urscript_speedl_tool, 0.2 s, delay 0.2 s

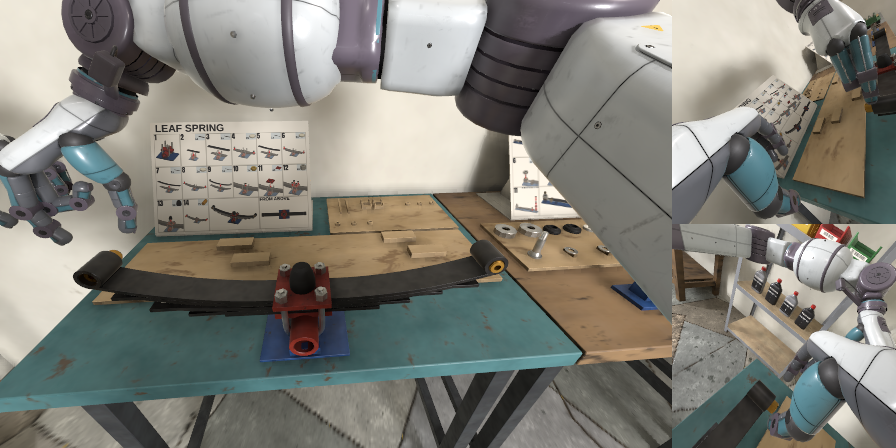R -341 191 309, 4 100 -4, -94 2 -33, 35, tips 21 20 153, 22 96 154, 8 54 93. L -529 204 405, 19 97 18, -69 26 -68, 57, tips 21 -19 153, 30 -97 155, 6 -96 155. Base. Head -4 31. Camera 390, 0 52 86, 100 0 0

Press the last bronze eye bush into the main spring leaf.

speedl(in_tool([-0.014, -0.004, 0.006, -0.14, 0.01, 0.37]), a=5) # right
rq_move(180) # right
set_thumb([0.000, 0.000, 0.000]) # right
set_index([0.000, 0.000, 0.000]) # right
set_middle([0.000, 0.000, 0.000]) # right
speedl(in_tool([0.000, 0.000, 0.000, 0.00, 0.00, 0.00]), a=5) # left
rq_move(134) # left
set_thumb([0.000, 0.000, 0.000]) # left
set_index([0.000, 0.000, 0.000]) # left
set_middle([0.000, 0.000, 0.000]) # left
set_base([0.000, 0.000, 0.00])
set_head([0.00, 0.00])
